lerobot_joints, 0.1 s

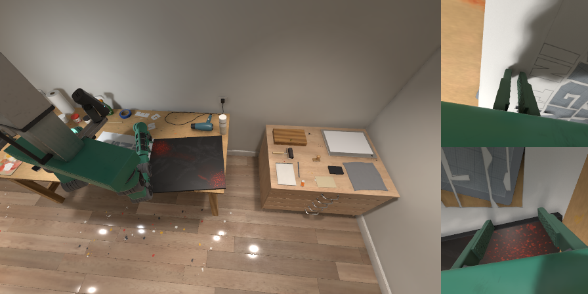R joints -33 4 64 31 137 123 59, 465 64 780, 0 0 -100, 93 36 0, 90. L joints 44 -24 53 79 127 139 91, 302 524 760, 1 0 -100, 13 -99 0, 14. Torso joints 204. Base. Camera -253 -823 2040, 57 20 -80, 30 -95 -2
{"right_j1.pos": -32.9, "right_j2.pos": 3.9, "right_j3.pos": 64.5, "right_j4.pos": 30.7, "right_j5.pos": 137.3, "right_j6.pos": 122.9, "right_j7.pos": 59.2, "right_grip.pos": 86, "left_j1.pos": 43.9, "left_j2.pos": -24.2, "left_j3.pos": 53.5, "left_j4.pos": 79.4, "left_j5.pos": 127.3, "left_j6.pos": 138.8, "left_j7.pos": 90.8, "left_grip.pos": 13, "t1.pos": 203.8, "forward.pos": 0.0, "left.pos": 0.0, "turn_left.pos": 0.0}

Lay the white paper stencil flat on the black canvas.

{"right_j1.pos": -33.0, "right_j2.pos": 3.5, "right_j3.pos": 64.8, "right_j4.pos": 30.8, "right_j5.pos": 137.2, "right_j6.pos": 123.1, "right_j7.pos": 59.2, "right_grip.pos": 87, "left_j1.pos": 49.0, "left_j2.pos": -26.5, "left_j3.pos": 53.5, "left_j4.pos": 81.1, "left_j5.pos": 127.3, "left_j6.pos": 138.3, "left_j7.pos": 88.5, "left_grip.pos": 14, "t1.pos": 203.4, "forward.pos": 0.0, "left.pos": 0.0, "turn_left.pos": 0.0}
